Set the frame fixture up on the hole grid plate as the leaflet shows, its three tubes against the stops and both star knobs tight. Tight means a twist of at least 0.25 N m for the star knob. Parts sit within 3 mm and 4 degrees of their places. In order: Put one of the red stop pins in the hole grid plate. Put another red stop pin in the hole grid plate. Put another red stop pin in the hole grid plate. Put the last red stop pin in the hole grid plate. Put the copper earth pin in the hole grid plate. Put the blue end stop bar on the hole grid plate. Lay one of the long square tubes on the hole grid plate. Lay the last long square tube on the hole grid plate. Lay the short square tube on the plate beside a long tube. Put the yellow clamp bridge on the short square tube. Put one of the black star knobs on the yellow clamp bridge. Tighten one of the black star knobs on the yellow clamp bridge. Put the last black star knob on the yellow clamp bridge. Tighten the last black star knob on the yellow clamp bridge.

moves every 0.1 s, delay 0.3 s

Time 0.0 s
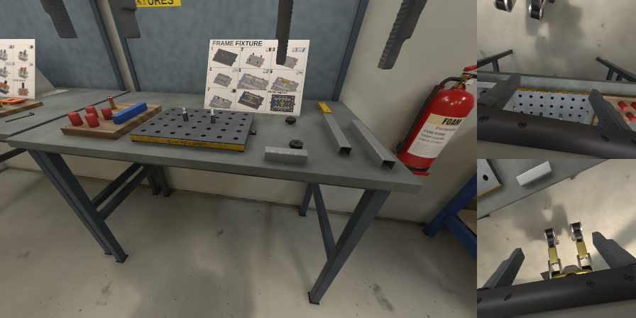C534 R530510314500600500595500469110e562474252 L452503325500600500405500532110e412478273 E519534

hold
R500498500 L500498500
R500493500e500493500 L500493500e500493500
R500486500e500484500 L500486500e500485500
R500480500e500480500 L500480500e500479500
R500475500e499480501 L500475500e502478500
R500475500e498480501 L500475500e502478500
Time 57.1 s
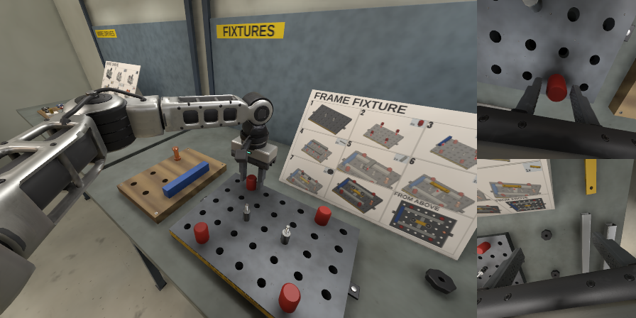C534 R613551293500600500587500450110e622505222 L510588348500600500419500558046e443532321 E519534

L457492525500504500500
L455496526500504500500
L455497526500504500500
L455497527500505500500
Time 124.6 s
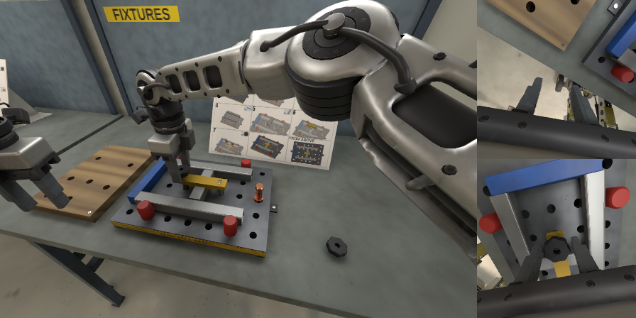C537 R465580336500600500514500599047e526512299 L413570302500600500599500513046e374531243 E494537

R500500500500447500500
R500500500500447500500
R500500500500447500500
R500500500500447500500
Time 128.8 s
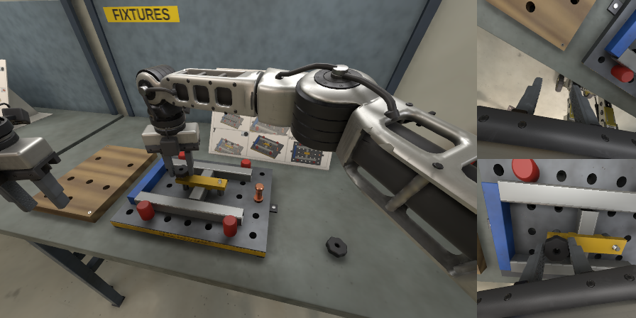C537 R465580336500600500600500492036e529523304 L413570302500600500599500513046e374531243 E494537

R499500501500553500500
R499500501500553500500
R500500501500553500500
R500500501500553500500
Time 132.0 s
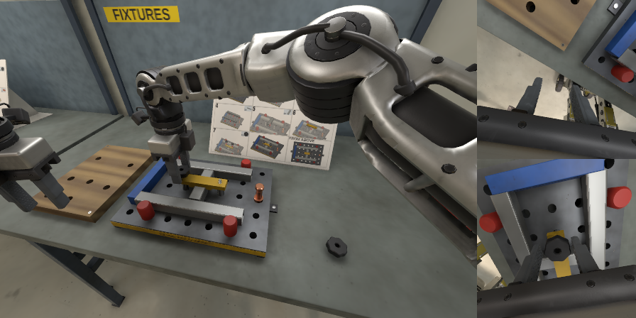C537 R465581336500600500515500599047e526513300 L413570302500600500599500513046e374531243 E494537

R500500500500445500500
R500500500500445500500
R500500500500446500500e501503501
R500500500500446500500
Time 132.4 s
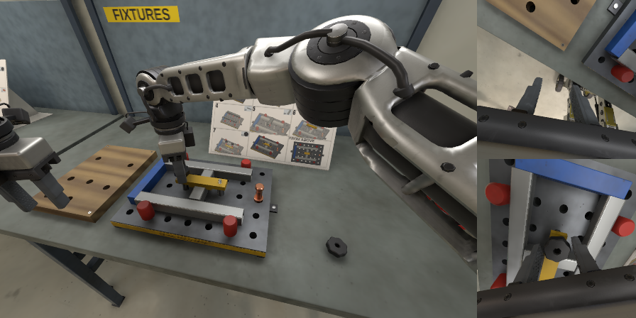C537 R465581336500600500453500588047e527515301 L413570302500600500599500513046e374531243 E494537

R500500501500445500500
R500500501500445500500
R500500500500446500500
R500500499500445500500
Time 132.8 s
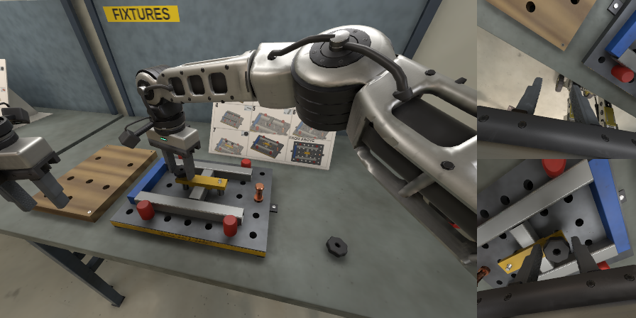C537 R465580336500600500403500525047e528517302 L413570302500600500599500513046e374531243 E494537

R500500500500445500500
R500500500500446500500
R499501500500446500500
R500501500500445500500
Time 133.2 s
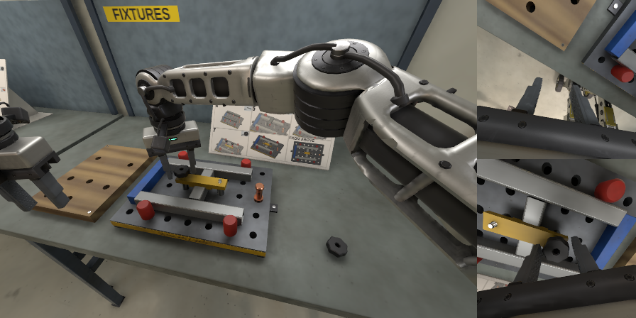C537 R465580336500600500416500445047e529519303 L413570302500600500599500513046e374531243 E494537

R500500500500445500500
R500500500500445500500
R500500500500445500500
R500500501500446500500
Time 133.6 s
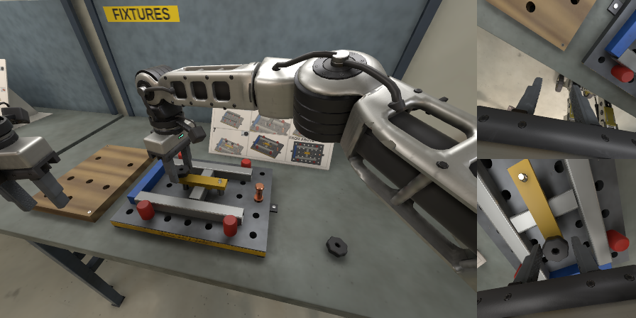C537 R465580336500600500484500401047e529521304 L413570302500600500599500513046e374531243 E494537

R500500500499446500500e499501500
R500500500500445500500
R500500500500445500500
R500500500500445500500
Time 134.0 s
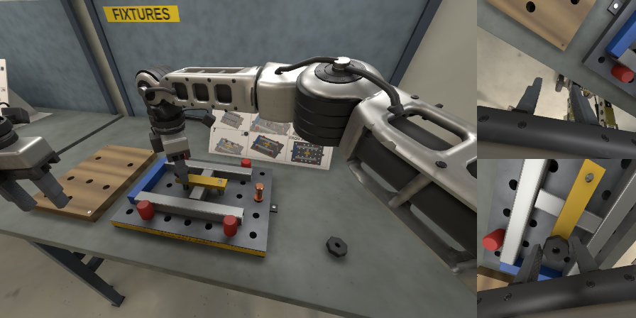C537 R464580336500600500561500421047e529522304 L413570302500600500599500513046e374530243 E494537

R499500500500445500500
R500500500500446500500
R500500500500450500500
R500500500500468500500
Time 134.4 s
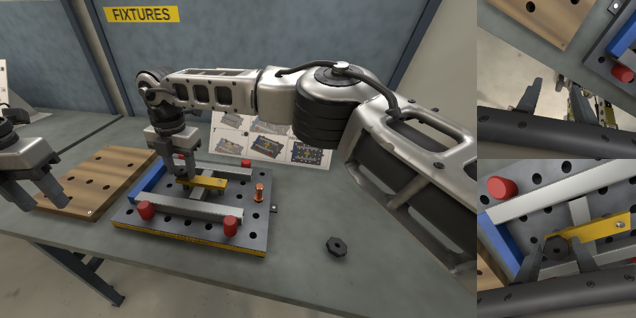C537 R464581336500600500600500492047e530524305 L413570302500600500599500513046e374531243 E494537

hold
hold
R500500500500500500477
hold
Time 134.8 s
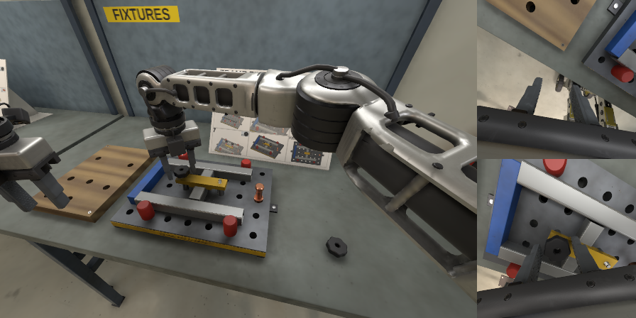C537 R464581336500600500587500549047e530525305 L413570302500600500599500513046e374531243 E494537

hold
hold
hold
hold
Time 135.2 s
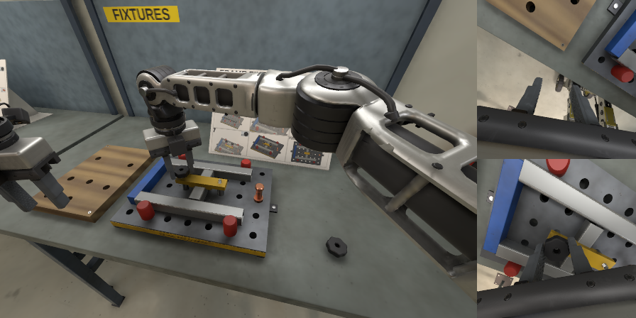C537 R465581336500600500587500549036e530525305 L413570302500600500599500513046e374531243 E494537

R499500500500523500500
R499500500500546500500
R499500500500554500500
R499500500500555500500
R499500500500555500500
R499500501500555500500e499494498
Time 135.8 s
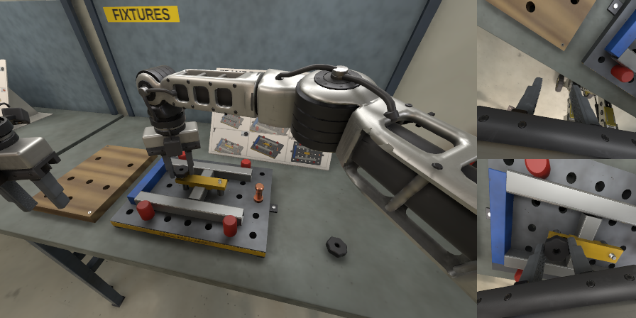C537 R465581336500600500600500508036e529524305 L413570302500600500599500513046e374531243 E494537

R499500501500555500500
R499500501500555500500
R500500501500555500500
R500500501500555500500
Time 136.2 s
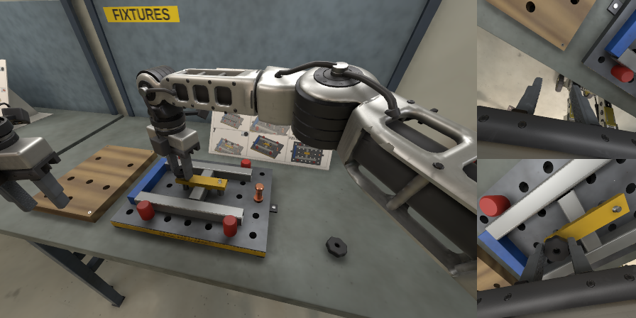C537 R465581336500600500573500432036e529523304 L413570302500600500599500513046e374531243 E494537

R500500501500555500500
R500500501500555500500
R500500501500555500500
R500500501500555500500
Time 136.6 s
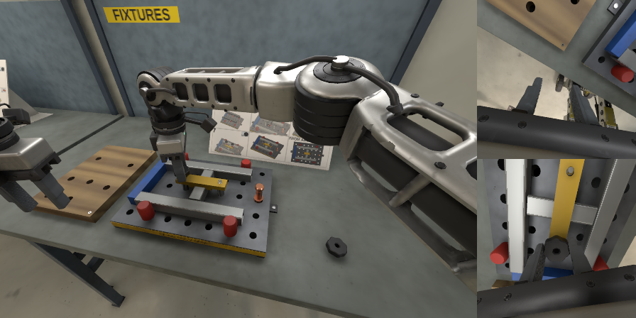C537 R465581336500600500499500400036e529521304 L413571302500600500599500513046e374531243 E494537

R500500500500555500500
R500500500500555500500e498492497
R501500500500555500500
R501500500500555500500
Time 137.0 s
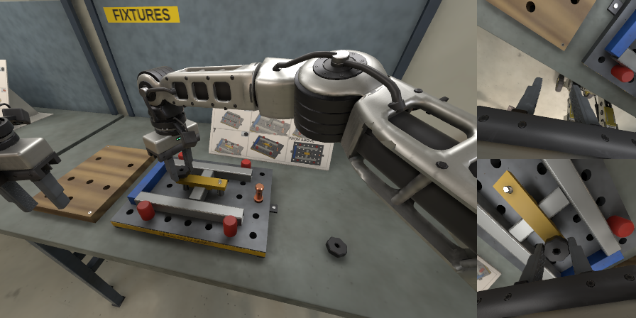C537 R465581336500600500426500433036e529520304 L413571302500600500599500513046e374531243 E494537

R500500500500555500500
R500500500500554500500
R500500499500554500500
R500500499500555500500
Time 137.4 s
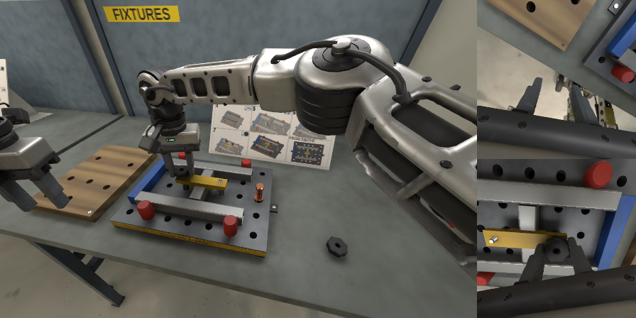C537 R465581336500600500400500510036e528517302 L413570302500600500599500513046e374531243 E494537

R500500499500555500500
R500500499500555500500
R500500499500555500500
R500500499500551500500
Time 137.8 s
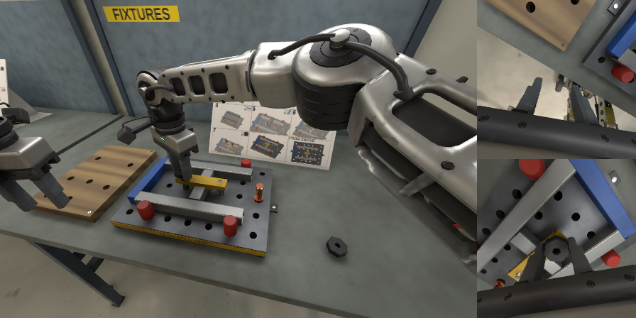C537 R465581336500600500440500580036e527514301 L413570302500600500599500513046e374531243 E494537

R500500499500531500500
R500500499500511500500
hold
hold
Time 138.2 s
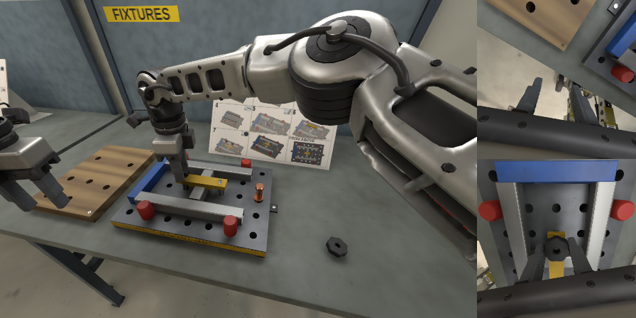C537 R465581336500600500511500599036e526513300 L413570302500600500599500513046e374531243 E494537

R500500499500499500511
hold
hold
hold
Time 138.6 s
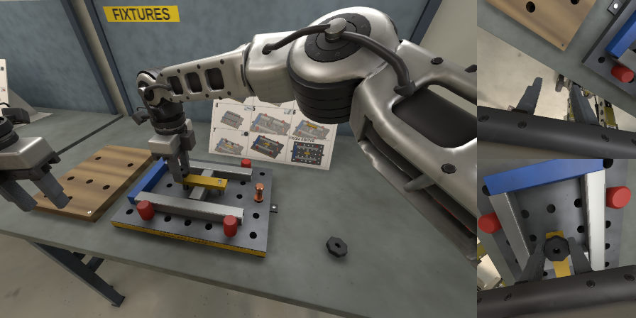C537 R465581336500600500516500599048e526513300 L413570302500600500599500513046e374531243 E494537

R500500501500496500500
R500500500500477500500
R500500500500457500500
R500500500500447500500
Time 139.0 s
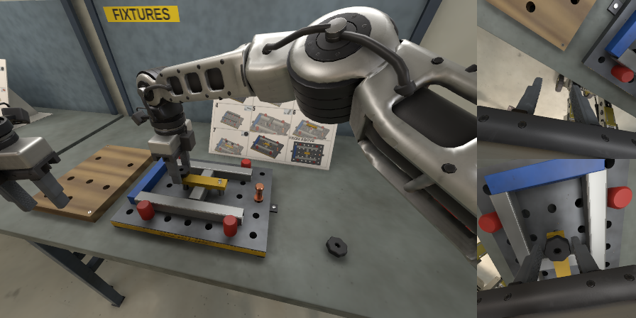C537 R465581336500600500514500599047e526513300 L413570302500600500599500513046e374531243 E494537

R499500500500445500500
R500500500500445500500
R500500500500445500500
R500500500500445500500e501502501
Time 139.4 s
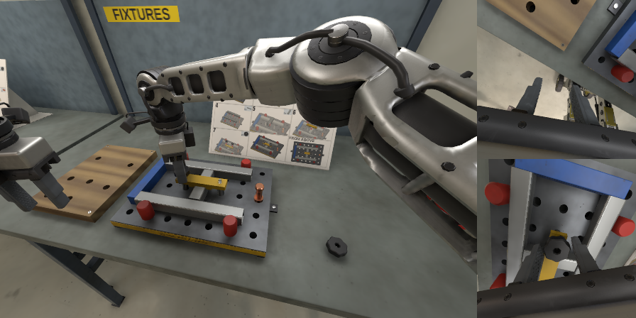C537 R465581336500600500452500588047e527515301 L413570302500600500599500513046e374531243 E494537

R500500500500446500500
R500500500500446500500
R500500500500445500500
R500500501500445500500
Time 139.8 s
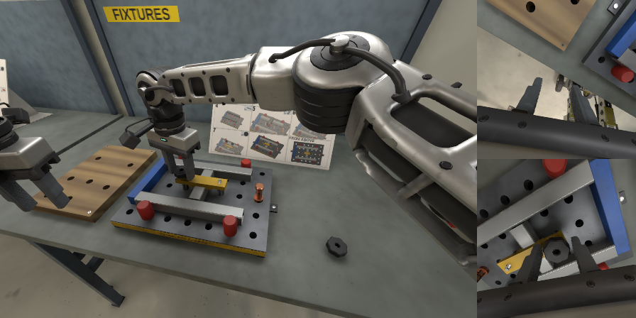C537 R465581336500600500403500524047e528517302 L413570302500600500599500513046e374531243 E494537

R500500500500445500500
R500500500500445500500
R499501500500445500500
R500500500500446500500
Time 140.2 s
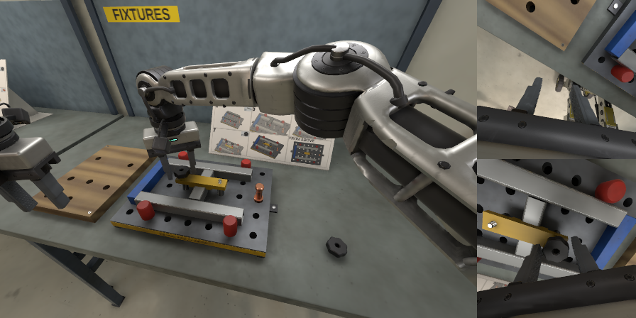C537 R465581336500600500417500445047e529519303 L413570302500600500599500513046e374531243 E494537

R500500500500446500500
R500500500500445500500
R500500500500445500500
R500500500500445500500
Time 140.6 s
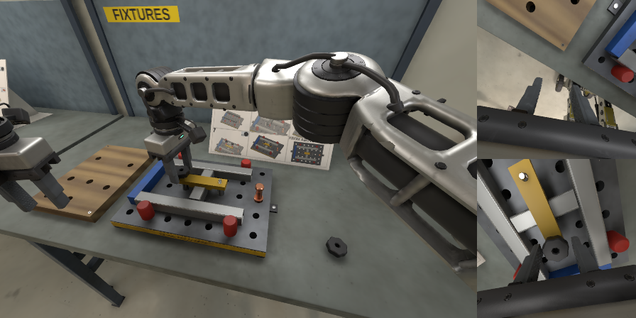C537 R465581336500600500484500401047e529521304 L413570302500600500599500513046e374531243 E494537

R500500500500445500500
R500500500499446500500
R500500500499446500500
R500500500500445500500
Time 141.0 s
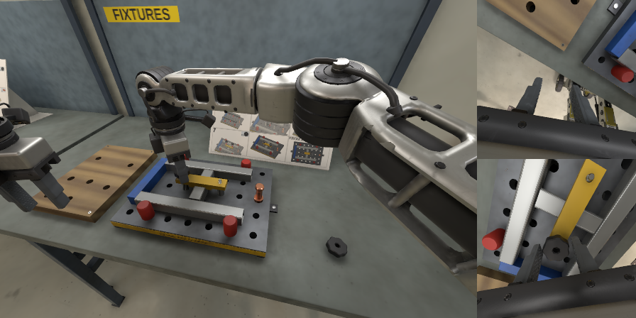C537 R464581336500600500562500422047e530523304 L413570302500600500599500513046e374531243 E494537

R500500500500445500500
R500500500500445500500
R500501500500449500500
R500500500500468500500
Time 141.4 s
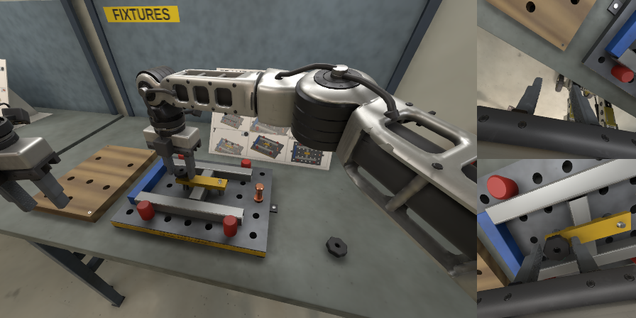C537 R465581336500600500600500493047e530525305 L413570302500600500599500513046e374531243 E494537

hold
hold
R500500500500500500477
hold
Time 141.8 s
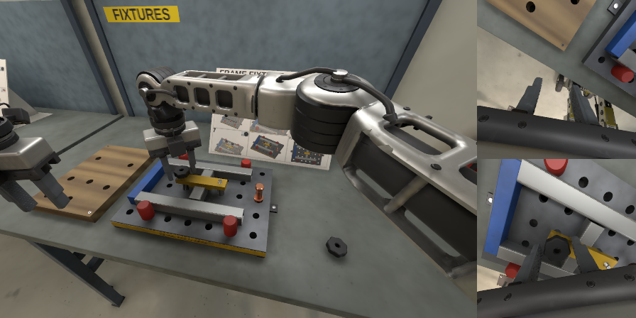C537 R465581336500600500587500550047e530526305 L413570302500600500599500513046e374531243 E494537

hold
hold
hold
hold
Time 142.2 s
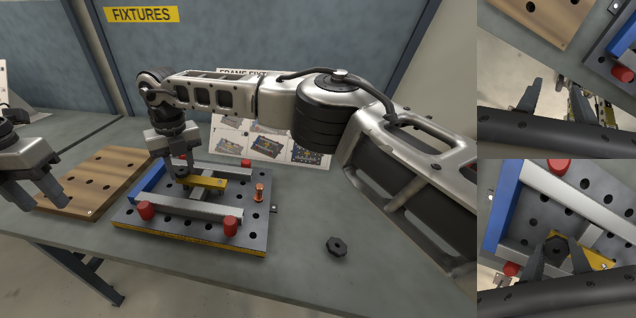C537 R465581336500600500587500550036e530526305 L413570302500600500599500513046e374531243 E494537

R499500500500523500500e498496499
R499500500500546500500
R499500500500555500500
R499500500500555500500
R499500501500555500500
R499500501500556500500
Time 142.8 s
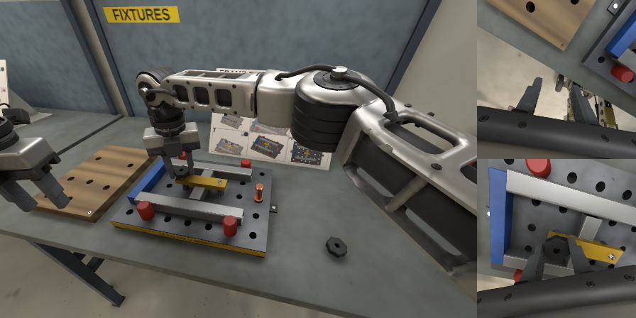C537 R465581336500600500600500509036e529524305 L413570302500600500599500513046e374531243 E494537

R499500501501556500500
R499500501501555500500
R500500501500555500500
R500500501500556500500e499493498
